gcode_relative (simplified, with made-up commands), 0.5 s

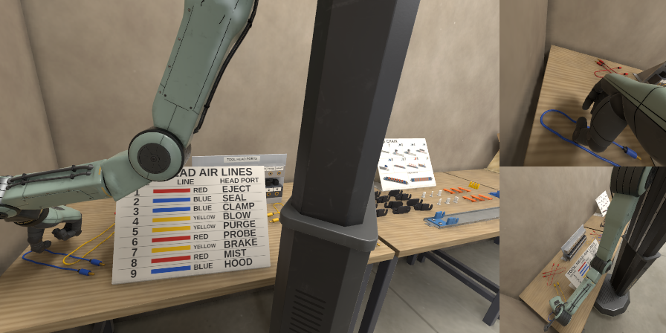R 589 142 36, 22 6 -97, 29 -96 0, 9, tips 22 36 128, 23 76 131, 8 53 90, -13 48 80. Base. Camera -136 386 491, 41 -86 -32, -89 -45 6

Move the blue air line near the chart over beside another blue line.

G91 G1 X-1.0 Y2.8 Z-32.3 A0.3 B0.3 C-0.1 S9.0
